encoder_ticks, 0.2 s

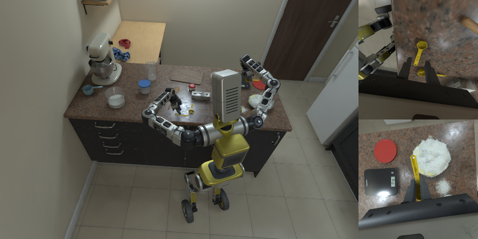R joints 124 51 -117 69 -97 109 -69, 482 -481 222, -10 -46 -88, -98 21 0, 12. L joints 89 39 -92 88 109 -78 -66, 470 119 48, -14 -35 -93, 93 -37 0, 33. Torso joints 404. Base. Camera -587 522 1213, 62 -24 -74, -32 -95 3
3458,2624,712,2837,949,3288,1265,12,3063,2491,1003,3046,3291,1160,1300,33,404,0,0,2048

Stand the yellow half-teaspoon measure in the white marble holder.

3459,2624,712,2837,949,3289,1264,0,3040,2508,1028,3022,3335,1160,1253,33,404,0,0,2048
